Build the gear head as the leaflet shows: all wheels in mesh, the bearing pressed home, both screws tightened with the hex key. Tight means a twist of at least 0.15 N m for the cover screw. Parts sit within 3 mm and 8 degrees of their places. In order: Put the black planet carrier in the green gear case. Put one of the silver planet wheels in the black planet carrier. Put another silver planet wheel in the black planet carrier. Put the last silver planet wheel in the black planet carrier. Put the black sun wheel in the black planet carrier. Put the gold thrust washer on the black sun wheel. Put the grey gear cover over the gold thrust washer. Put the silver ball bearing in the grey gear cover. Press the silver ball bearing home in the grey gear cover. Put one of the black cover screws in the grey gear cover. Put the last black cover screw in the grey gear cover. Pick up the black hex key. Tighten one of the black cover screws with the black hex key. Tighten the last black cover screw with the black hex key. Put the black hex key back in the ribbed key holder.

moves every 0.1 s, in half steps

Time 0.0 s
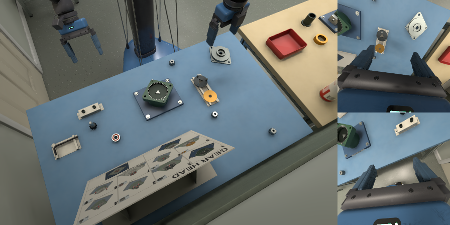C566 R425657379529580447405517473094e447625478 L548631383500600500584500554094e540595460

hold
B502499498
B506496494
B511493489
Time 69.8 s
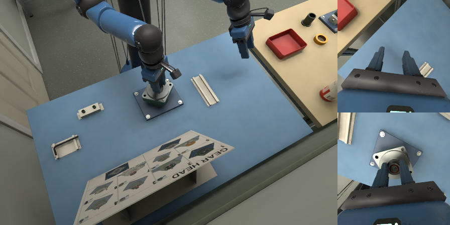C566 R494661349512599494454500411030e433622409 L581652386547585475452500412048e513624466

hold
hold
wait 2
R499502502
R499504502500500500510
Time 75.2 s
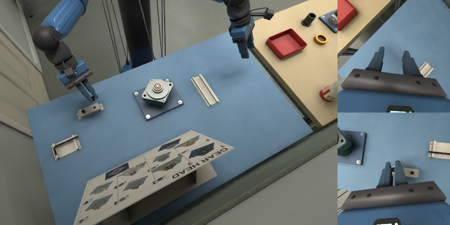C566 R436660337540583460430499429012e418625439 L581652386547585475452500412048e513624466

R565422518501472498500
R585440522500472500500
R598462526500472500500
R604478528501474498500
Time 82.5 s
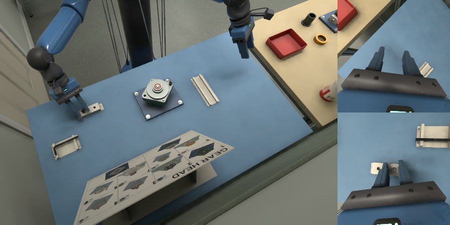C566 R421679330537582457424500436026e419625433 L581652386547585475452500412048e513624466

R502500501500500500474
hold
R500500500
hold
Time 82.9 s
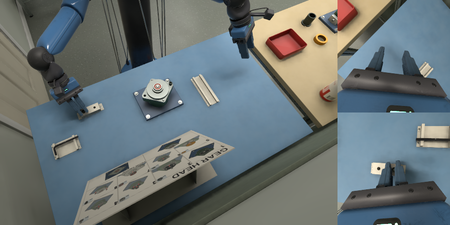C566 R421679330537582457424500436012e419625433 L581652386547585475452500412048e513624466

hold
hold
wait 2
R503476502
R512454503500496500500
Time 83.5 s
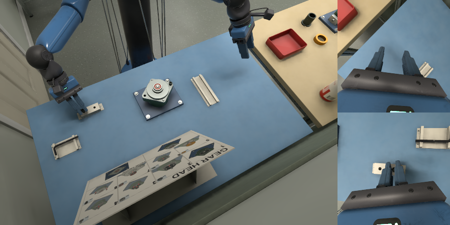C566 R421676331537582457424500435012e419625434 L581652386547585475452500412048e513624466

R545456509500484500500
R577468514500472500500
R596472520500466500500
R603472522501464498500
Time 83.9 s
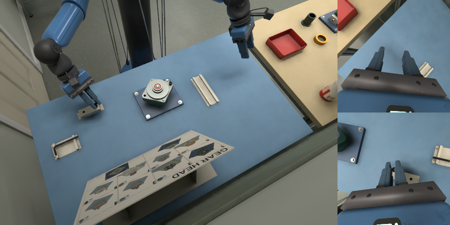C566 R438668334544583465439499421012e418625434 L581652386547585475452500412048e513624466

R605474524501462498500
R605474524501462498500
R605474524499462497500
R605474524498462499500
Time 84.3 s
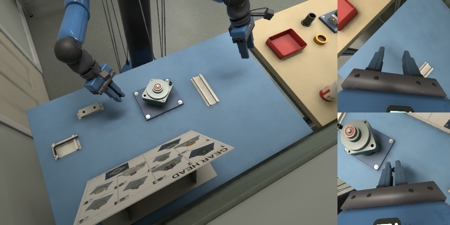C566 R462663339552583479463500407011e417625430 L581652386547585475452500412048e513624466

R603474522500462500500
R599476522501464498500
R578488517501472498500
R553498512501480498500
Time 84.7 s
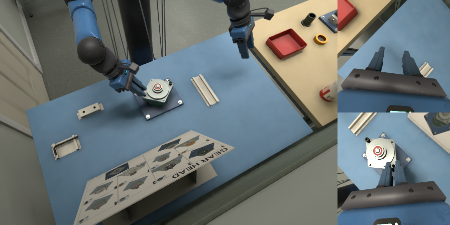C566 R481659343556583492486500401011e419625422 L581652386547585475452500412048e513624466

R525502505
hold
hold
hold
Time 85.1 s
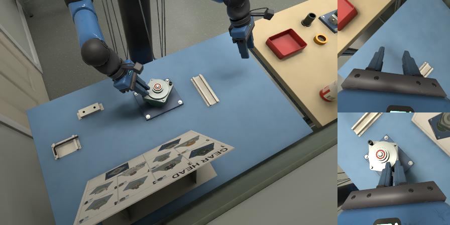C566 R482660344556582494488500401012e420625420 L581652386547585475452500412048e513624466

R500502500
R500506500
R500508500
R500508500
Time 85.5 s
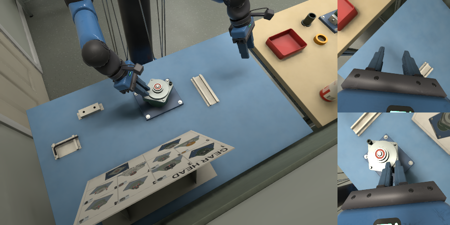C566 R482661344556582494488500401012e420625420 L581652386547585475452500412048e513624466

R500510500
R500510500
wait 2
R500500500
hold
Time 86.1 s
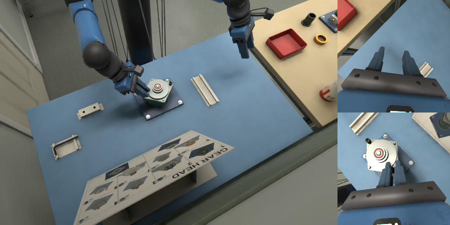C566 R482663344556582494488500401012e420625421 L581652386547585475452500412048e513624466

hold
R500500500
R500502500500498500510
R500502500500498500506
hold
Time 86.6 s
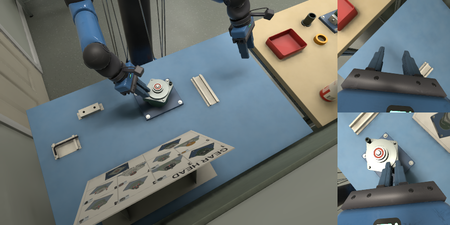C566 R483663344556582494489500401013e420625420 L581652386547585475452500412048e513624466

hold
R497496501497500501500
R491484496492492502500
R481474489482480502508
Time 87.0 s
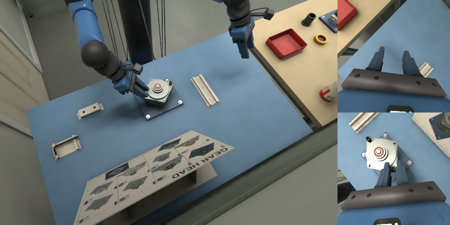C566 R481661343556582493494495400018e419625421 L581652386547585475452500412048e513624466

R461484478464458507500
R443504470446440512500
R435514468441432515500
R434516465442432518500
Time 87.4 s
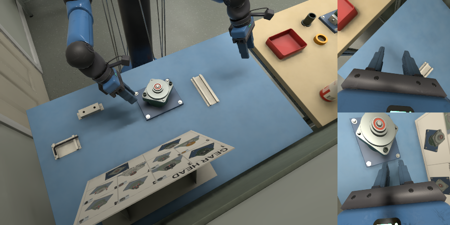C566 R469661336553583485538460417026e418625422 L581652386547585475452500412048e513624466

R434516465442430521500
R435516468443428524500
R436514466444428525500
R434514465445430528500
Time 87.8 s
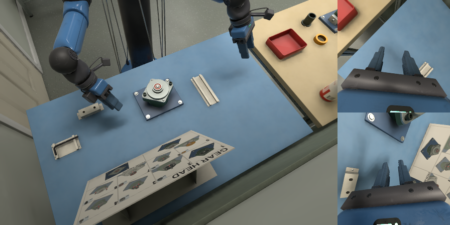C566 R454665329549584476579446471026e418625422 L581652386547585475452500412048e513624466

R433516466445430530500
R435516468449428533500
R436514466452428535500
R434514465452428538500
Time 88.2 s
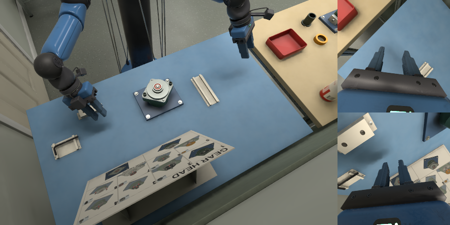C566 R440668321543585469588468535026e417625420 L581652386547585475452500412048e513624466

R433514466452428538500
R433514466456428540500
R433514466458428544500
R435514468459428545500
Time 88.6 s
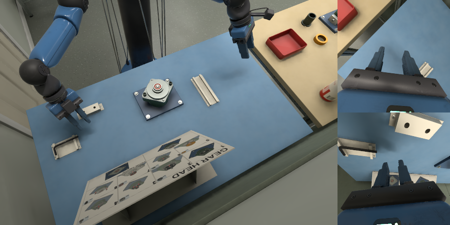C566 R425672314535586462557512581026e416625416 L581652386547585475452500412048e513624466

R434514469462428544500
R433514466464426546500
R435516468467426548500
R437514469469428549500
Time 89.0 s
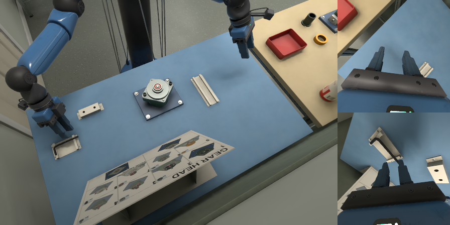C566 R410675307528586458497545589026e414624410 L581652386547585475452500412048e513624466

R443512473475438544500
R454510478481450535500
R474504489489470519500
R492500497497490508500
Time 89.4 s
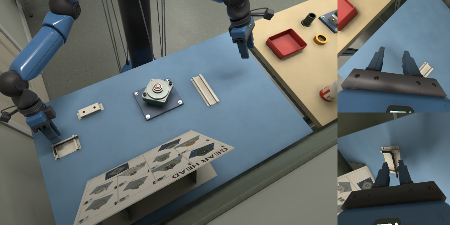C566 R402677303523587456461550577026e411623406 L581652386547585475452500412048e513624466

hold
hold
hold
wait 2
R501500503
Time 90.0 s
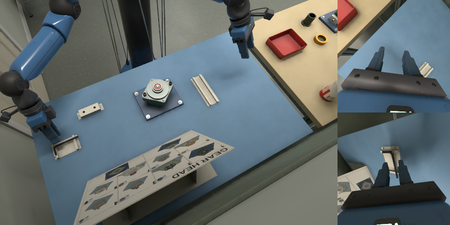C566 R402677303522587456461550577026e412623406 L581652386547585475452500412048e513624466

hold
hold
hold
R503514492500500500487
R506528485
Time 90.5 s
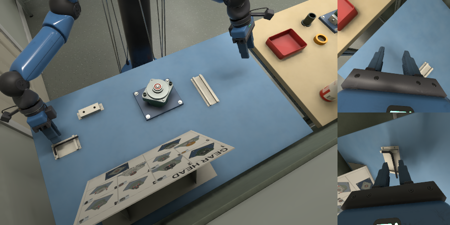C566 R402678303522587456461550577026e412623406 L581652386547585475452500412048e513624466

R506526485
R504516491498502499500
R503510495
R502508497500500500500
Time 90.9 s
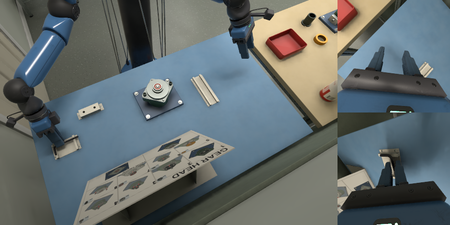C566 R404683300523586455462550577013e411622404 L581652386547585475452500412048e513624466

R502504497
hold
hold
R498500499500500500487
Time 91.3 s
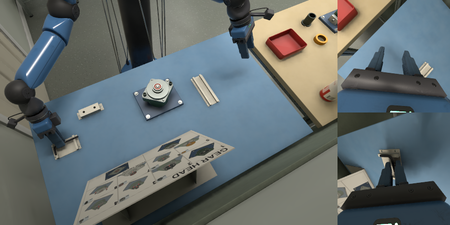C566 R404683300523587455461550577013e411622403 L581652386547585475452500412048e513624466

hold
hold
hold
hold
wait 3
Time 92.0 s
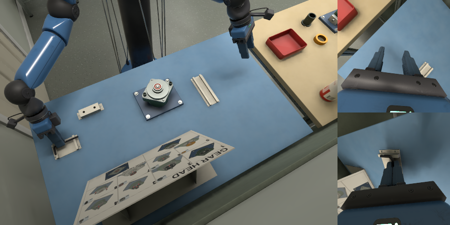C566 R404683300523587455461550577005e411622403 L581652386547585475452500412048e513624466

R502474501
R505448503501504496500
R516432509506512485500
R527422514512522472500
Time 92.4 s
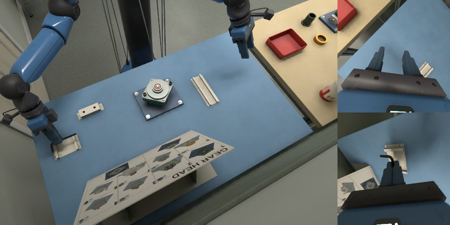C566 R405674301525586456467551580005e412623404 L581652386547585475452500412048e513624466

R538412516515528464500
R547408520518530459500
R561418527525532456500
R574430534529534454500
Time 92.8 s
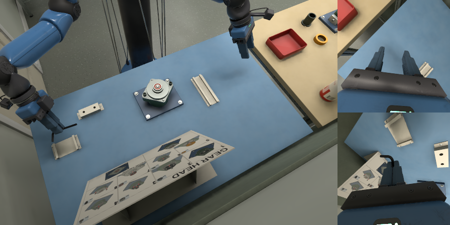C566 R415655305540583460501543590005e412623405 L581652386547585475452500412048e513624466

R587448540533534455500
R595462546537532457500
R598474548537528460500
R599482546539526464500
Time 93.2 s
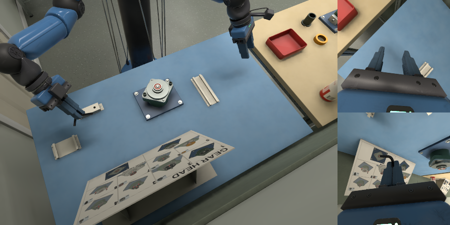C566 R435646315556577468533514593005e415624409 L581652386547585475452500412048e513624466

R601490547541524465500
R600494549541524468500
R599498551544522472500
R600498549545520473500
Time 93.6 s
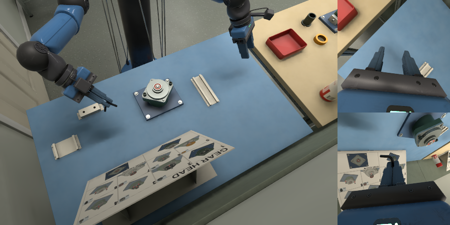C566 R457645325568570480549476584005e417625414 L581652386547585475452500412048e513624466

R599498551549520475500
R597498549550518476500
R597500549551518479500
R597502549553516483500
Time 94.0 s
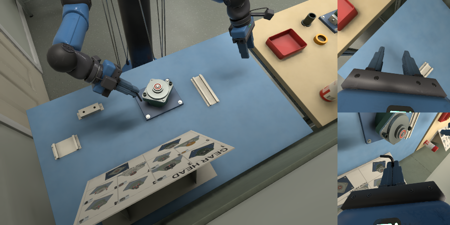C566 R478644336578562494553440561005e419625416 L581652386547585475452500412048e513624466

R599504551555514484500
R597510549555514487500
R589522547554512491500
R578532541551510493500
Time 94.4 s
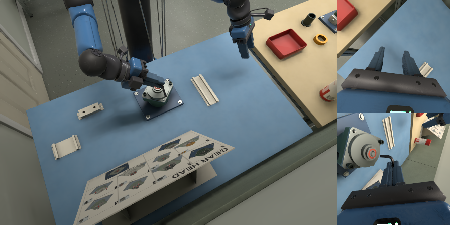C566 R499647346583554510551418526005e422625415 L581652386547585475452500412048e513624466

R551538528535506495500
R524538514517502497500
R508524506506502499500
R502508501503502499500
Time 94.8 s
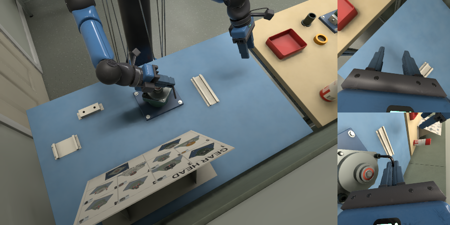C566 R506654350585550516549413510005e423624414 L581652386547585475452500412048e513624466

hold
hold
hold
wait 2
R501498498
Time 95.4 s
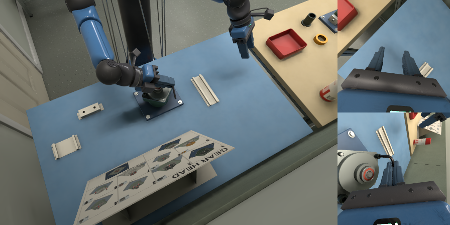C566 R506654350585550516549413509005e423624413 L581652386547585475452500412048e513624466

hold
hold
hold
R500506500
R499510502
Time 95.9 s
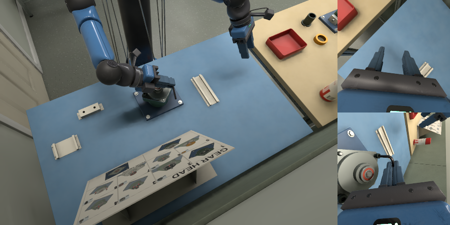C566 R507655350585550516549413509005e423624413 L581652386547585475452500412048e513624466

R497508501
R498506499
R503504499
hold
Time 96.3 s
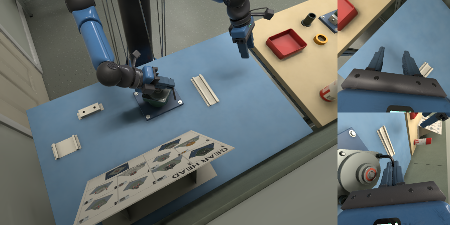C566 R506656350585549516549413509005e423624413 L581652386547585475452500412048e513623466

R502502501
R501502503
R499502504
R498502503
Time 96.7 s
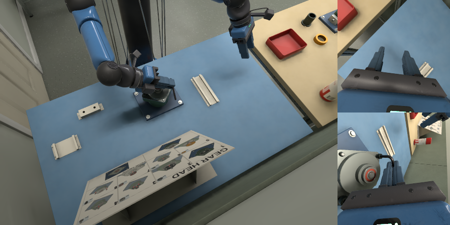C566 R506656350585549516549413509005e423624413 L581652386547585475452500412048e513624466

R496502502
R496502499
R497502498
R499502494
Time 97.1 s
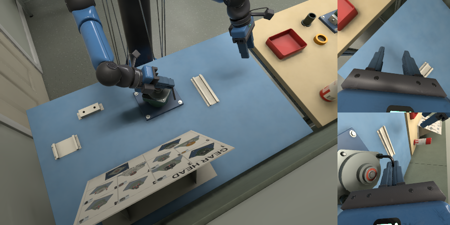C566 R506656350585549516549413509005e423624413 L581652386547585475452500412048e513624466

R502502494
R505502496
R506502502
R505502503
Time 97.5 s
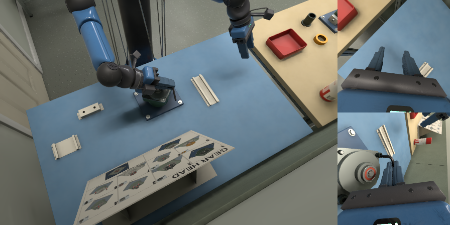C566 R507656349585550516549413509005e423624413 L581652386547585475452500412048e513624466

R503502507
R502502508
R497502508
R494502505
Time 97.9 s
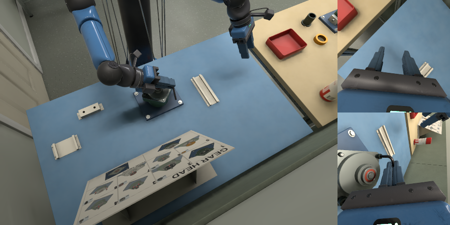C566 R507656350586549515548413509005e423624414 L581652386547585475452500412048e513624466

R496502502
R498502499501498503500
R498504499
R497508501
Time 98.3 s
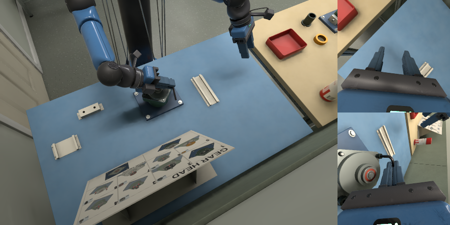C566 R507656350585550516549413509005e423624413 L581652386547585475452500412048e513624466

hold
hold
hold
hold
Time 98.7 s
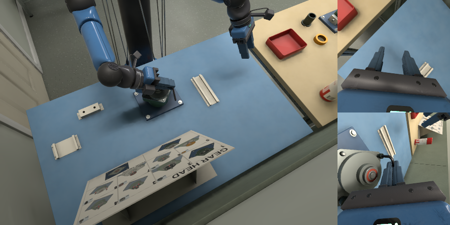C566 R507657350585550516549413509005e423624413 L581652386547585475452500412048e513624466

R500500500
R500498500500500500515
hold
hold
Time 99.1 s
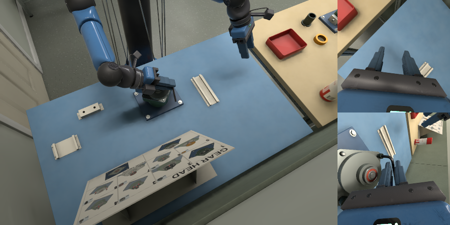C566 R507657350585550516549413509019e423624413 L581652386547585475452500412048e513624466

R500500500
R497498501
R486492500499498504500
R477488501500494510480
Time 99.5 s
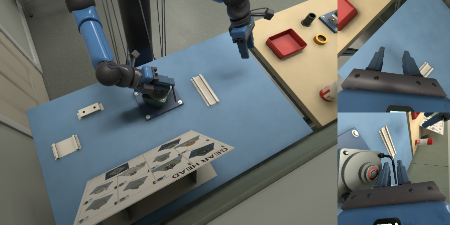C566 R504656350584552517551415510020e423624413 L581652386547585475452500412048e513624466

R482494509499490523500
R491502520496488538500
R495506528492488548500
R496508531488490553500
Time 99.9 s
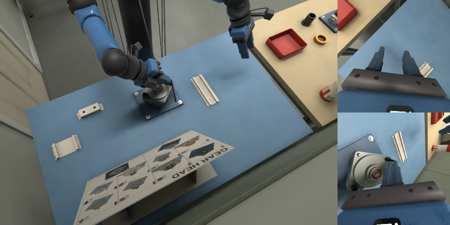C566 R502657355563575520573434518000e425624412 L581652386547585475452500412048e513624466

R495508528485494553500
R495508528481500552500
R495506528475506551500
R494510527473510547500 L500500500
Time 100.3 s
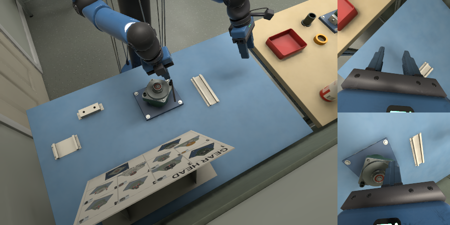C566 R501658361530595505592470524000e430624412 L581652386547585475452500412048e513624466

R498502521472514537500
R501500516476514527500
R520500509486508517500
R539500500
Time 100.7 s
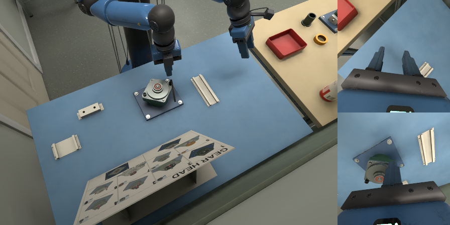C566 R504658363512599490598490519000e434623414 L581652386547585475452500412048e513624466

R545502484
R539502471
R524502461
R509502455
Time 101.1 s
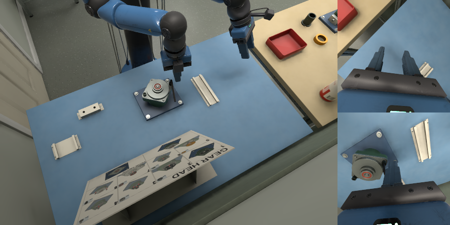C566 R511659356512599490598490519000e441621409 L581652386547585475452500412048e513624466

R491502457
R476500461
R461500476
R454498490
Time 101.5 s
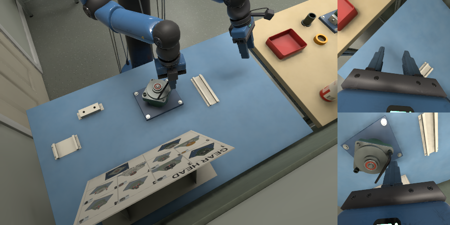C566 R505659350512599490598490519000e440620406 L581652386547585475452500412048e513624466

R454500507
R460500523
R472500537
R487500544
